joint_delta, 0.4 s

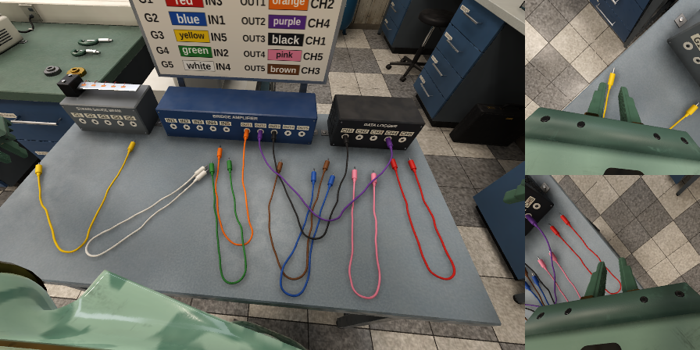R joints 121 69 -111 125 106 -94 99, 464 -319 153, 33 -8 -94, -23 -97 0, 23. L joints 66 114 -80 101 102 -60 58, 289 685 83, 23 26 -94, 76 -65 0, 23. Torso joints 305. Base. Head 19 53. Camera 149 24 472, 57 20 -80, 33 -94 0

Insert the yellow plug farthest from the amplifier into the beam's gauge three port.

L489458457463464564488500
